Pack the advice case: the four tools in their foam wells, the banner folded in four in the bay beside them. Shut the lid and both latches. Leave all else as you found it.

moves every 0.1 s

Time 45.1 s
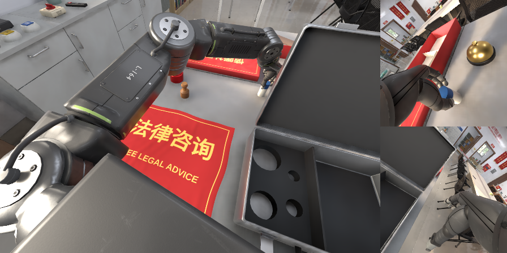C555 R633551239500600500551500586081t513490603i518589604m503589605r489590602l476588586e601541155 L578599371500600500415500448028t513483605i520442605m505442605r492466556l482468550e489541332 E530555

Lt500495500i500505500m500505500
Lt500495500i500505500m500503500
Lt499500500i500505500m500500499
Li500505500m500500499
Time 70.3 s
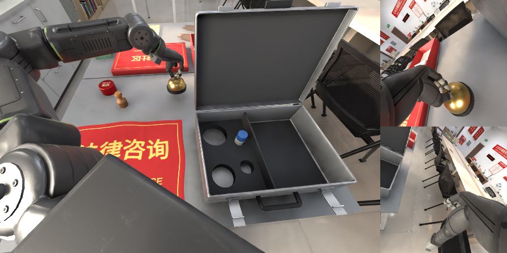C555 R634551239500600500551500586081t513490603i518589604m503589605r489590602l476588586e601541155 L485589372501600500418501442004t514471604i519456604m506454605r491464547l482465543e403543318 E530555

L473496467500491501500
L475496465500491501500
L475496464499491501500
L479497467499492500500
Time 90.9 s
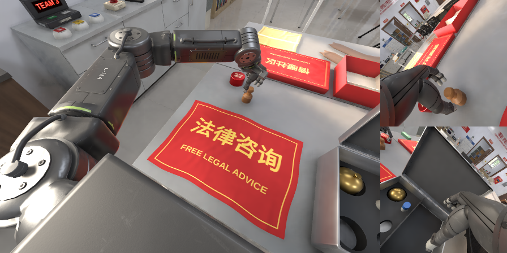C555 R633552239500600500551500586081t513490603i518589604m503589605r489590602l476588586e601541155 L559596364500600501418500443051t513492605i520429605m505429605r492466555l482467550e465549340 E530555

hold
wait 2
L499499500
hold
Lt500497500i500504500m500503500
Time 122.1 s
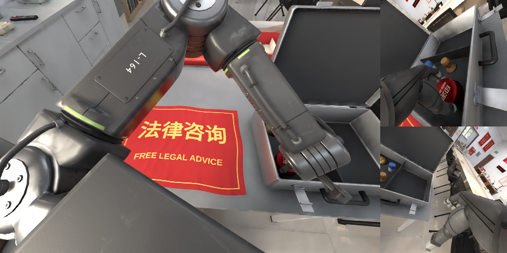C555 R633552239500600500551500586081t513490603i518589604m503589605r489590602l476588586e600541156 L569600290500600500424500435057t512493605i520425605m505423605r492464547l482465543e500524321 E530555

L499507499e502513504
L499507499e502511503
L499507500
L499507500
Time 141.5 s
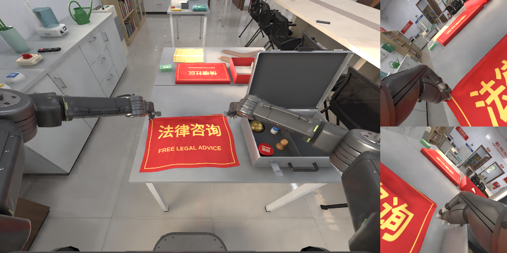C550 R550630373501600509502491600000t512545602i519541605m504534602r489540602l477542592e600575290 L455630375500600509499509400000t512470605i519461604m506460606r492465548l482466543e406553301 E500550

R499479471508500500500 L500478470508500500500
R499481470509500500500t501495502i499499500e520495483 L500480470508500500500
R499483469509500500500t501496501i499498499m499507504 L500483470509500500500
R499486472508500500500t501497501 L500486473508500499500
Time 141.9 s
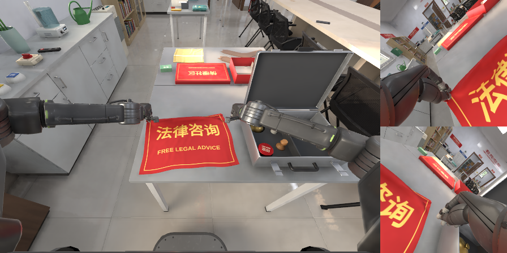C550 R549623365501598519502481598000t512545602i518541605m504534601r489542602l476543592e606573285 L454623366499598518499518402000t512470605i519461604m506460606r492464547l482465542e398551295 E500550

R500490477506500500500t502501499i499496498m500506503 L500489479506500499500
R500493484t502503499i499495498m500505503 L500492486504500499500
Rt502504498
Rt503506497i499493497m500504503
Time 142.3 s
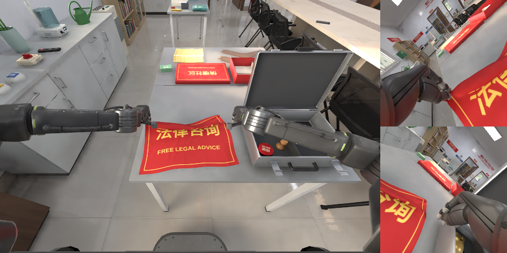C550 R549621359501597524502476597000t511545602i518541605m504534600r489542602l476543592e610573281 L455620361500597524499524403000t512470605i519461604m506460606r492464547l482465542e395552292 E500550

Rt502505498i499494498
hold
hold
Rt501494502i499500500m499508505
hold
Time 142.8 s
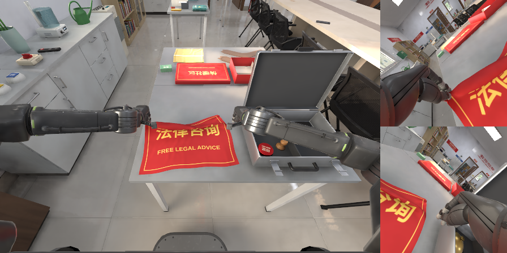C550 R549621359501597524502476597000t511545602i518541605m504534600r489542602l476543592e610573281 L454620361500597524499524403000t512470605i519461604m506460606r492464547l482465542e394552292 E500550

Rt501495502i499499500m499507505
Rt502499501i499496499m499506504 L499500499
hold
Rt502496501i499498499m499507504
Rt502494502i500499500m499508505 L500500499
hold
Rt502498501i499498499m499507504
Rt501494503i499500500m499508505
Rt501495502
Ri500499500
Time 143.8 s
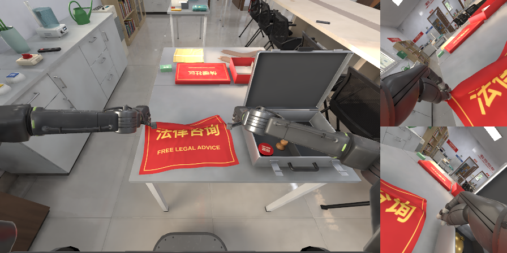C550 R549621359501597524502476597000t511545602i518541605m504533601r489542602l476543592e610573281 L454621361500597524499524403000t512470605i519461604m506460606r492464547l482465542e394552292 E500550

Rm499508504
Rt502496501
Rt502497501i499498499m499507504
hold
Rt501490503i501508502m499510505r500499499
Rt500476506i502524504m498525509r502491491l503496497
Rt499460505i503535502m499542508r503486473l508487484
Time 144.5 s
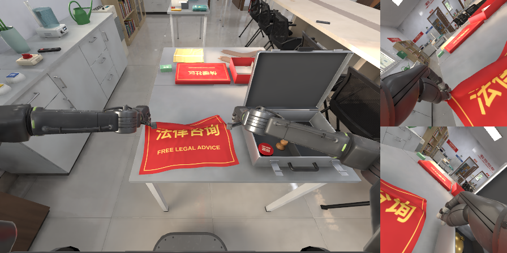C550 R549621359501597524502476597000t512545601i519544606m504535600r490539599l477542591e610573281 L454621361500597524499524403000t512470605i519461604m506460606r492464547l482465542e394552292 E500550

Rt500452504i502542499m498550506r502492461l508487469
Rt501466499i499527496m503533499r500500468l502495465
Rt501478496l499502476
Rt501488497i500509497m502509498
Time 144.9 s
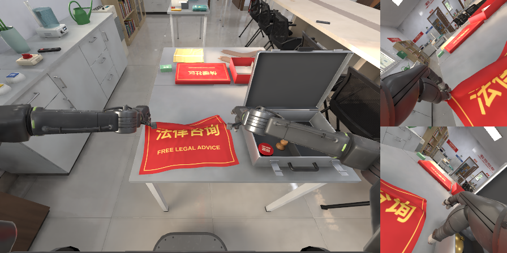C550 R549621359501597524502476597076t513496605i520586606m505584607r492531559l483531554e610573281 L454621361500597524499524403000t512470605i519461604m506460606r492464547l482465542e394552292 E500550

Rr500501499l500501497
R499500501500499500500t500505500i500496500m500498499r500502497
R496500507499498500500t500512501i500491500m500490500l500500499
R493501516497495500500t500515501i500491500m500488500
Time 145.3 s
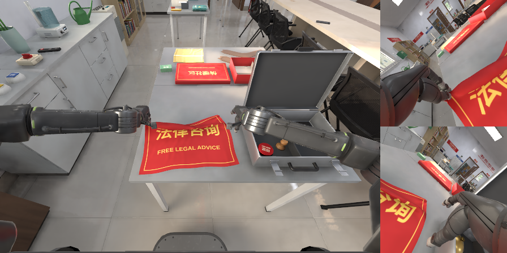C550 R549621360501597523501476597074t513497604i520581607m505584605r492533556l482532551e609573282 L454621361500597524499524403000t512470605i519461604m506460606r492464547l482465542e394552292 E500550

R489503526495493500500t500513500i500494499m500488500
R486506534493490499500t500512500i500492499m500489500
R485510538492488499500t500511500i500490500m500488500
R484513540492487499500t500506500i500489500m500489500
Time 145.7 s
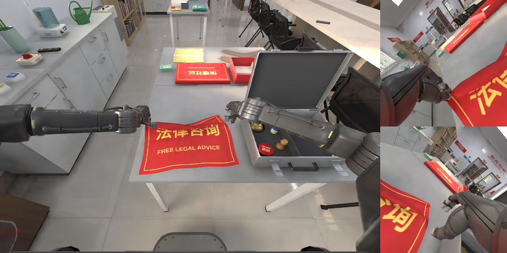C550 R545623369500599516492484598045t513512605i520570606m505569606r492533555l482533550e603572288 L454621361500597524499524403000t512470605i519461604m506460606r492464547l482465542e394552292 E500550

R484517539491487499500t500503500i500495500m500495500
R484520537491487499500t500499500e460497530
R485523535492488499500t500506499i500497499m500497499l500500499
R487526531494489499500t500502500i500497500m500498500l500501500
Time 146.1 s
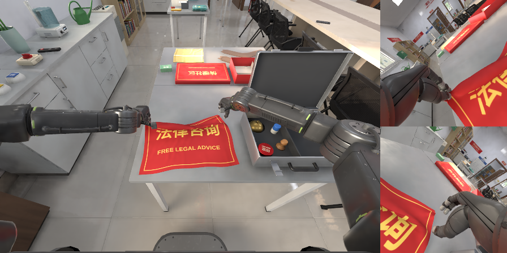C550 R540630381499600505478495597036t513515604i520564605m505563605r492533555l482533550e592572297 L454621361500597524499524403000t512470605i519461604m506460606r492464547l482465542e394552292 E500550

R490532524495490499500t500506499i500496499m500496499
R493535516496492498500t500499500i500499500m500501500
R497532509m500501500l500499500
R499524503l500499500
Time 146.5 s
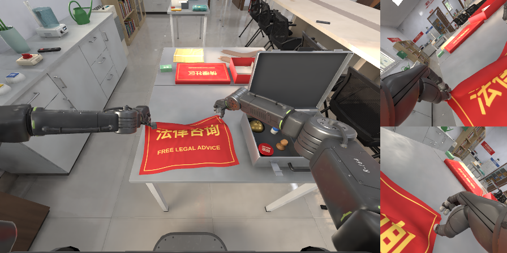C550 R538640387500600500469500595031t513518604i520561605m505562605r492534555l482533550e580576302 L454621361500597524499524403000t512470605i519461604m506460606r492464547l482465542e395552292 E500550

R501514500
hold
hold
hold
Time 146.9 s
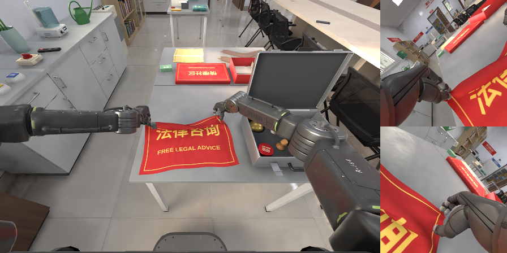C550 R538643388501600500468500595032t513517604i520561605m505562605r492533555l482532550e578577302 L454621361500597524499524403000t512470605i519461604m506460606r492464547l482465542e394552292 E500550

hold
hold
R500502499
R500505499
R500506498
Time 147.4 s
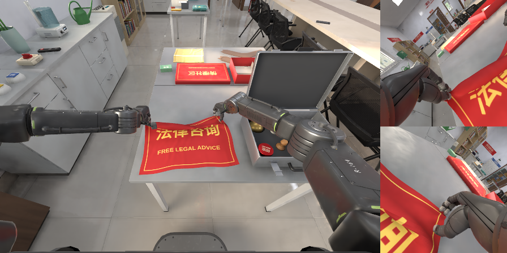C550 R538645388501600500468500595032t513517604i520561605m505562605r492533555l482532550e578578302 L454621361500597524499524403000t512470605i519462604m506460606r492464547l482465542e394552292 E500550

R500504498
R500503498
hold
R501502499
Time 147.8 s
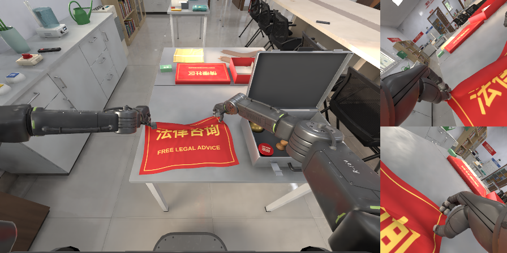C550 R538646388501600500468500595032t513517604i520561605m505562605r492533555l482532550e577579302 L454621361500597524499524403000t512470605i519462604m506460606r492464547l482465542e394552292 E500550

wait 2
Ri501501501
Rm501501501
hold
R500502498i500502500
hold
Rt500501500i500499500m500499500
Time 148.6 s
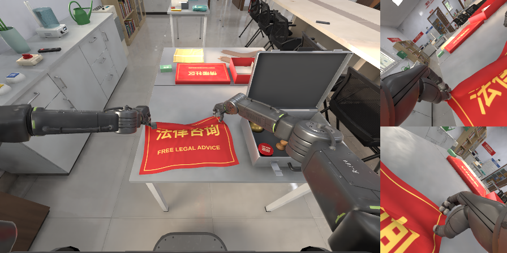C550 R538646388501600500468500595032t513517604i520561605m506561605r492533555l482532550e577579302 L454621361500597524499524403000t512470605i519461604m506460606r492464547l482465542e395552292 E500550

Rt500505500i500496500m500495500
R500501498i500495500
Ri500495500m500495500
Rt500504500i500495500m500495500
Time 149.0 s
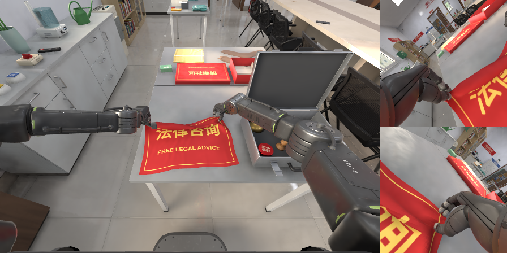C550 R538646388501600500468500595023t513521604i520556605m506556605r492533555l482532550e577579302 L454621361500597524499524403000t512470605i519461604m506460606r492464547l482465542e395552292 E500550

Ri500495500m500495500
Rt500504500i500495500m500495500
Rt500504500i500495500m500495500
Ri500495500m500495500
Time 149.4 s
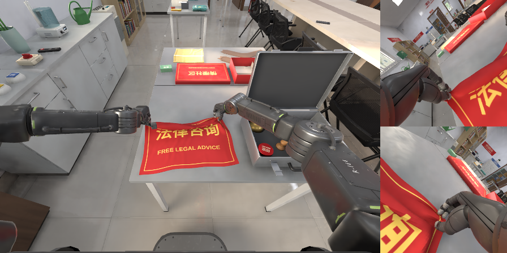C550 R538646388501600500468500595012t513525604i520550605m506550605r492533555l482532550e577579302 L454621361500597524499524403000t512470605i519461604m506460606r492464547l482465542e395552292 E500550

R501501498t500504500i500495500m500495500
Rt499504500i500495500m499495500
Rt499504500i500495500m499495500
Rt500505500i500495500m500495500
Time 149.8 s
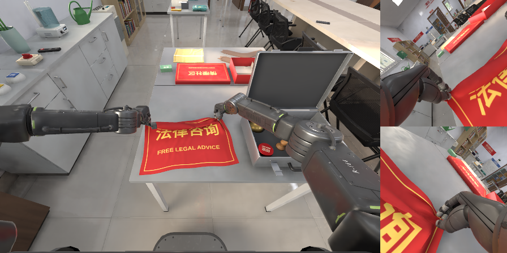C550 R538645388501600500468500595003t512529605i520544605m505544605r492533555l482532550e577579302 L454621361500597524499524403000t512470605i519461604m506460606r492464547l482465542e395552292 E500550

Rt500505500i500495499m500495500
Rt500506500i500495499m500495500
Rt500507500m500495500
Rt501508498i498497499m500496498
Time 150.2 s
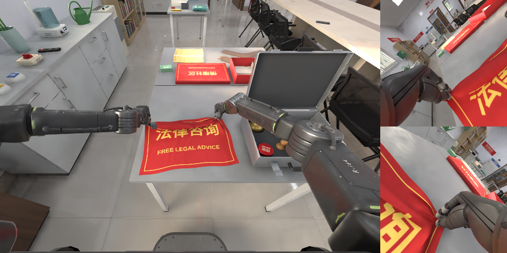C550 R538645388501600500468500595000t512530606i521541605m506542607r492533555l482532550e577578302 L454621361500597524499524403000t512470605i519461604m506460606r492464547l482465542e395552292 E500550

Rt502517494i497493497m499491495r500501498l501501498
R501502498t502525490i496490495m498488493r500500497
R502498496i496489495l501500498
R503493495500501500500r500500498l500500498
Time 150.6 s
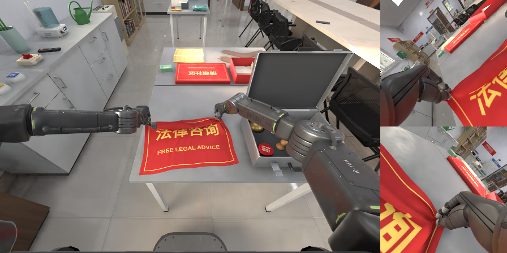C550 R538645388501600500468500595000t512531606i520541605m505542606r492534553l482533548e578578302 L454621361500597524499524403000t512470605i519461604m506460606r492464547l482465542e395552292 E500550

R505486492500502501500m498487494r500500498l500500498
R506480489500503501500r500500498
R507476486501504501500r500500498l500500498
R509475483503506501500r500500498
